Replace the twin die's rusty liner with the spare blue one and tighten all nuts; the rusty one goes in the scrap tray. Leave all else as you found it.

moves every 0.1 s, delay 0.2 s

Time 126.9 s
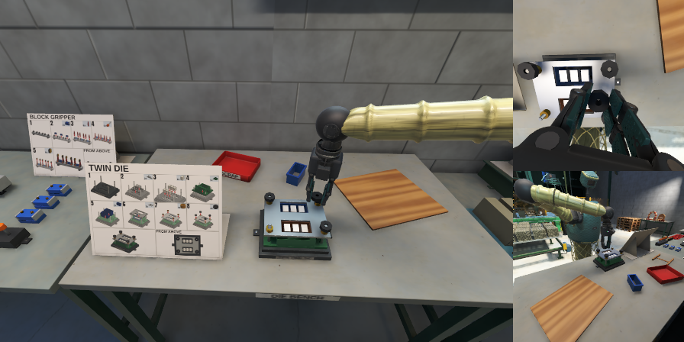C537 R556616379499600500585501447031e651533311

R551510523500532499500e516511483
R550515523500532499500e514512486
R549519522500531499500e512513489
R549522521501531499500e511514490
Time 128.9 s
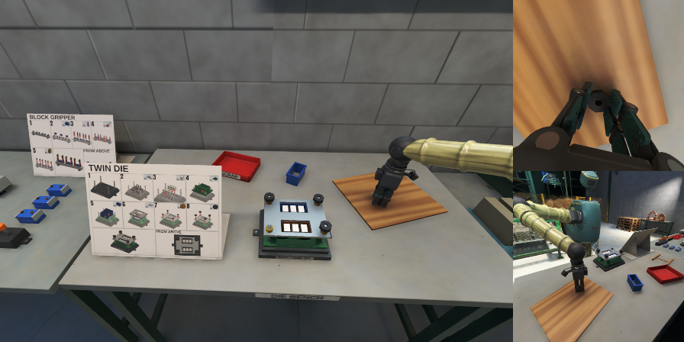C537 R623654407500600500455500411048e663552302

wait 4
R499499500
hold
hold
R499493500
R499485500
R496476499500504500500
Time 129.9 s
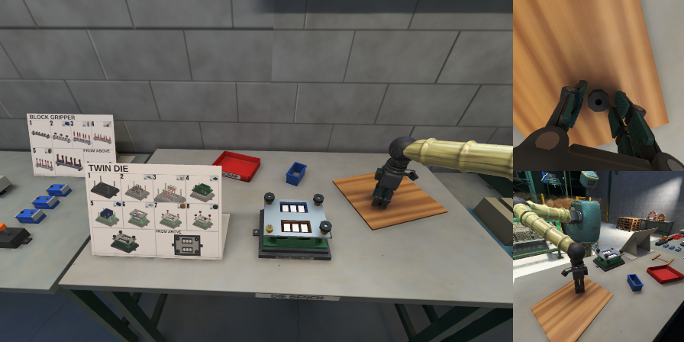C537 R623654407500600500455500411048e663552302

R491471497500510500500e501491495
R481473494500520500500e499489497
R473478491499531500500e497488500
R466481490499538500500e494487504
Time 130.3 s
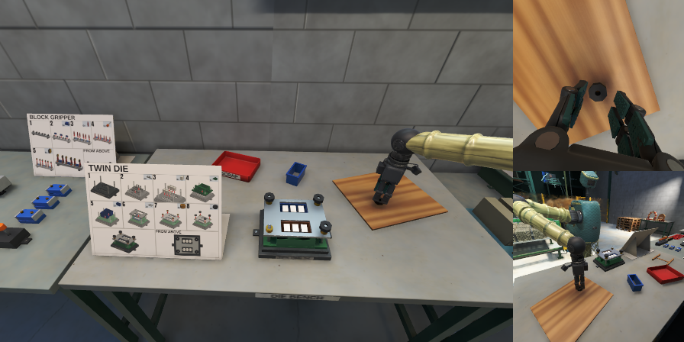C537 R621644406500600501446501416048e663548300

R464481490500541500500e493484504
R463481488500542500500e492483504
R463480488500543500500e491483505
R463481488499543500500e490483506
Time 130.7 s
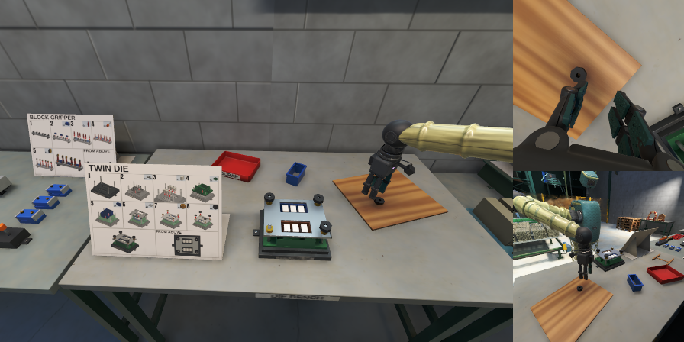C537 R604635401500600501406501466048e660541301

R463481489499543501500
R463481489500543501500
R462481488500544500500e485477507
R461481488500544500500e483478509
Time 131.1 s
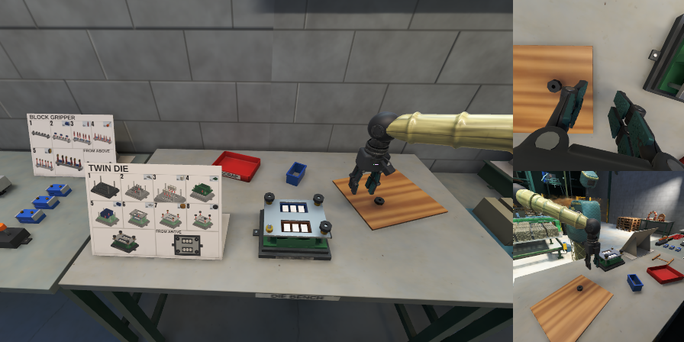C537 R589627397500600500404500529048e655532304

R460485488499545500500e475466510
R459489488499545501500e468459511
R459493487500544500500e469464510
R461496487500542500500e471472511
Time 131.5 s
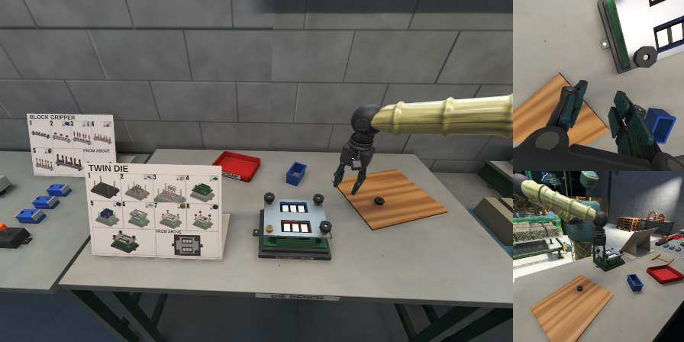C537 R571620392500600500443500582048e645518308

R465499489500538501503e473478511
R474501492500529501500e479484508
R481501494500519500500e485490506
R488500496500512500500
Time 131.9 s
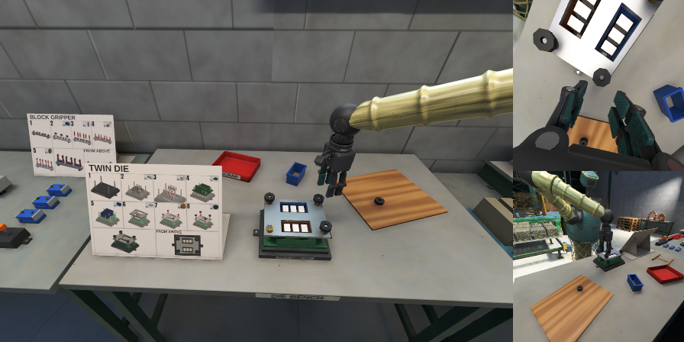C537 R557620388500600500494500600051e633508313

R493499498500507500500
R497499499500503501500
R498500500500502501500
R499500500500501500500
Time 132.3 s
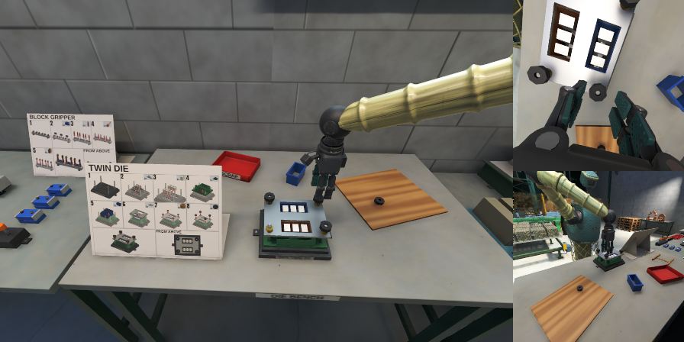C537 R553620387500600500506500600051e630506314

hold
hold
hold
hold
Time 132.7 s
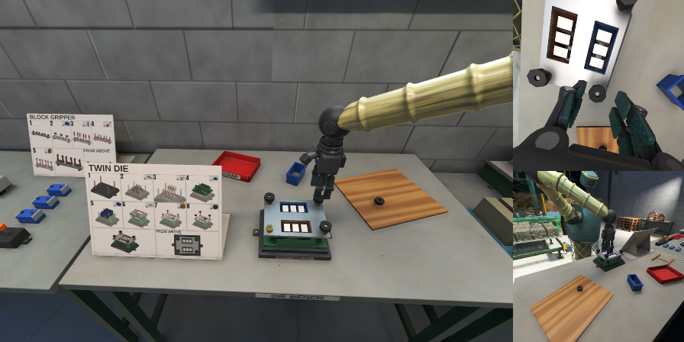C537 R553620387500600500507500600051e630506314

R500500500
hold
R500503499
R500507499500500500497
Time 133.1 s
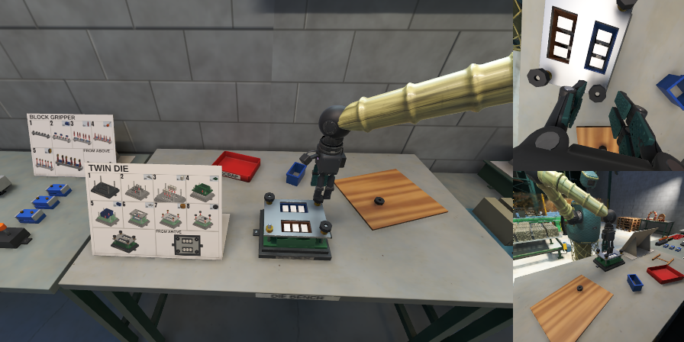C537 R553620387500600500507500600051e630506314

R501514499500499500500
R501519499e501509507
R501518499
R500513499500500500472
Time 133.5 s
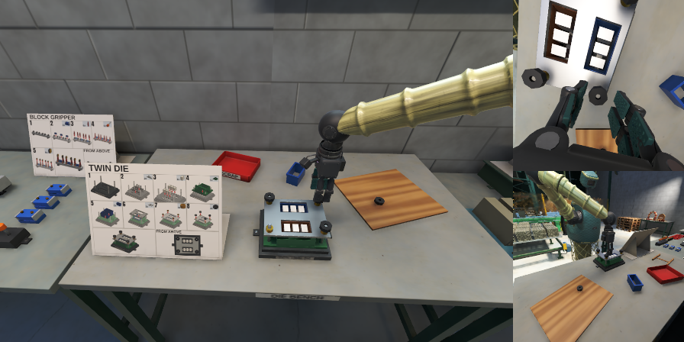C537 R553625386500600500506500600048e630508316

R499507499
hold
hold
R500501500500499500500
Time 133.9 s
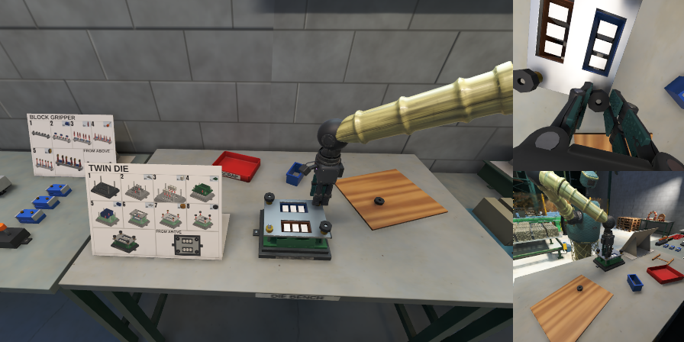C537 R554629386500600500506500600031e630509318

R500501500500484500500
R500501500500462500500e512516501
R500501500500449500500
R500501500499446500500e515520501
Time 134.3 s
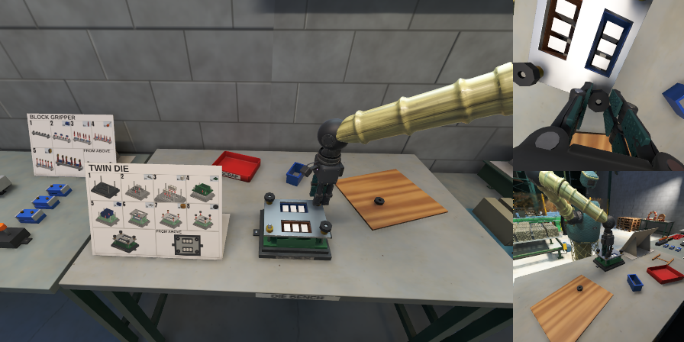C537 R554629386500600500471500596031e632511318

R500501500499446500500
R500501500499445500500e513518501
R500501499499445500500
R500501499499445500500e511517501
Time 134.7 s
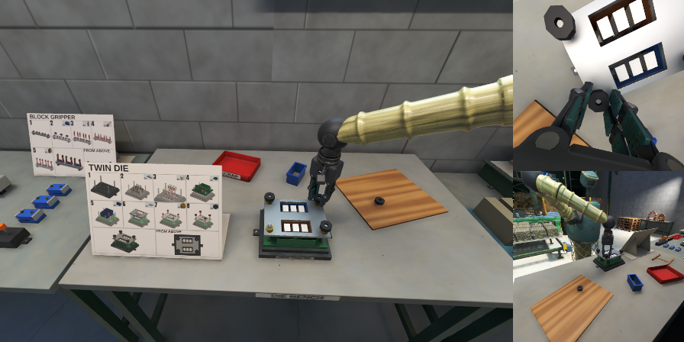C537 R554629386500600500411500546031e637519318

R500501499499446500500
R500501499499447500500e508515501
R500501499500447500500
R500501499500448500500e507513501
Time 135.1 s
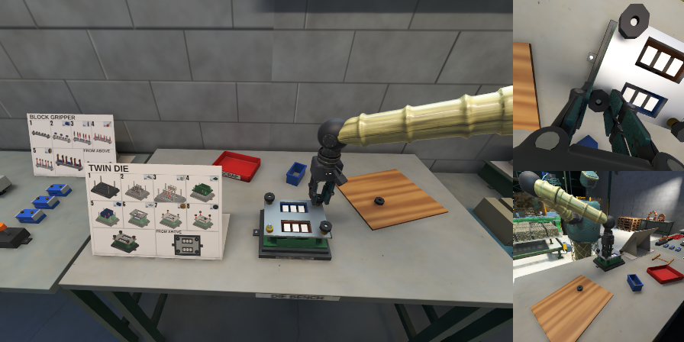C537 R553629386500600500402500478031e641525318

R500501499500448500500
R500501499500448500500e505512501
R500501500500448500500
R500501500500448500500e505512501
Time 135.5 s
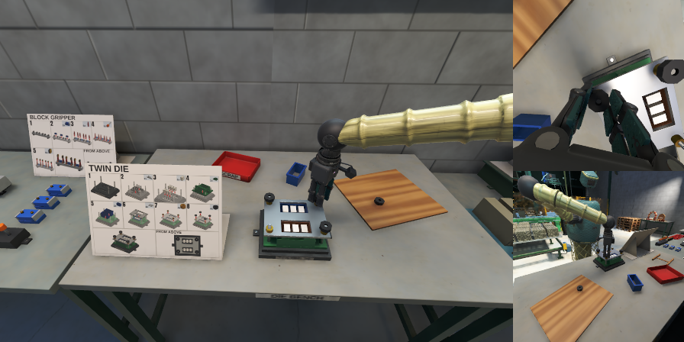C537 R553629386500600500453500411031e643530318

R500501500500448500500
R500501500500448500500e505511500
R500501500500448500500
R500501500500448500500e504511501
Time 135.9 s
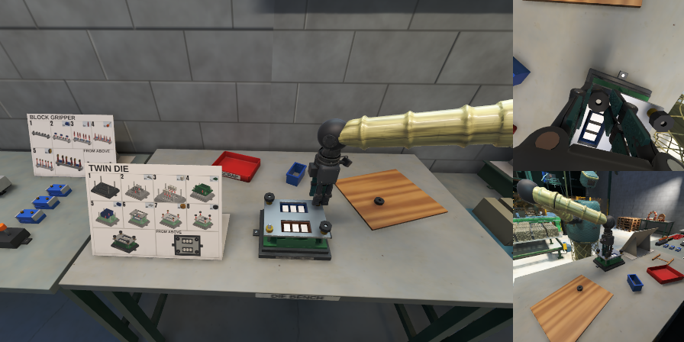C537 R553629386500600500518500402031e645534318

R500501500500448500500
R500501500500447500500e503510501
R500501500500448500500
R500501500500448500500e502508501
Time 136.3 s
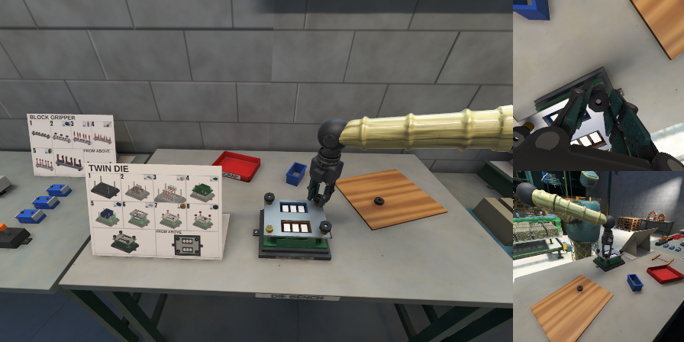C537 R553628386500600500587500451031e647537319

R500501500500448500500e503510501
R500501500500448500500
R500501500500448500500e502508501
R499501500500448500500
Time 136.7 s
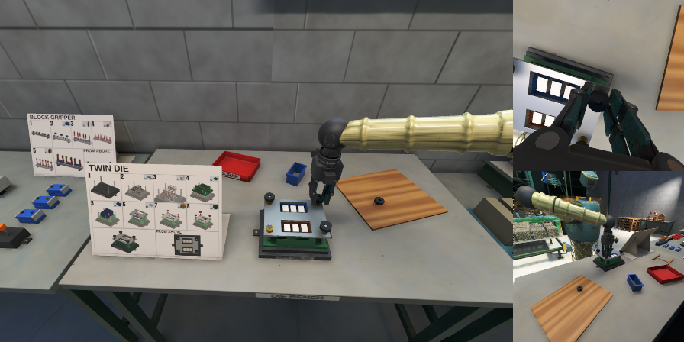C537 R553629386500600500597500524031e648541319

R499501500500459500500e501507501
R499501500500479500500
hold
hold
